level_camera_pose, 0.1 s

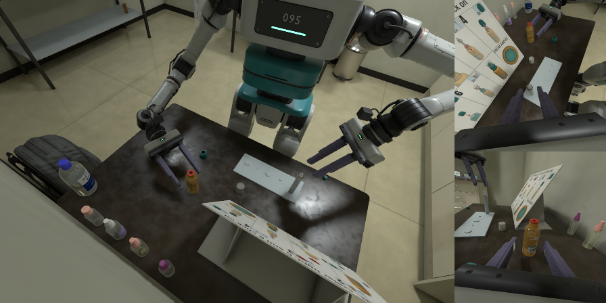R -96 644 381, 63 31 -71, -74 -1 -67, 72. L 299 534 361, -57 82 -5, -10 0 100, 38. Base. Camera 695, 5 79 61, 100 -6 0
R476661345563531429426499433072 L575633340443582495490500600038 B500500500

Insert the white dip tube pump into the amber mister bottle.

R480663340563531429426500433072 L571637339
